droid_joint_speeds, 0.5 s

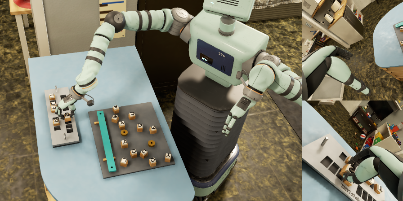R joints 106 57 -118 69 -118 55 -112, 690 -347 61, 0 0 -100, 83 -56 0, 21, tips 13 22 104, 18 55 105, 4 56 105. L joints 89 89 -37 116 124 -112 87, 484 284 336, 0 0 -100, -100 0 0, 81, tips 13 10 103, 18 -89 104, 3 -90 105. Torso joints 184. Base. Camera 1359 541 1308, -57 -39 -72, -63 77 8

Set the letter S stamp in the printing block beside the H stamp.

[-0.04, -0.02, -0.01, 0.00, -0.05, -0.03, 0.07, 0.92, 0.000, 0.000, 0.000, 0.000, 0.000, 0.000, 0.000, 0.000, 0.000, 0.00, 0.00, 0.00, 0.00, 0.00, 0.00, 0.00, 0.00, 0.000, 0.000, 0.000, 0.000, 0.000, 0.000, 0.000, 0.000, 0.000, 0.000, 0.000, 0.000, 0.000]
